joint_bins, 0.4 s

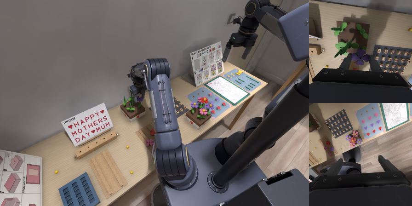R joints -36 7 -26 76 -17 100 8, 401 -252 522, 0 0 -100, 0 -100 0, 110. L joints -17 58 -31 70 7 56 18, 595 198 164, 0 0 -100, 36 -93 0, 52. Torso joints 594. Base. Camera -150 361 924, 65 -24 -73, -30 -95 4

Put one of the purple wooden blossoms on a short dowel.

128 128 128 128 128 128 128 255 127 127 128 130 128 125 128 147 128 128 128 128
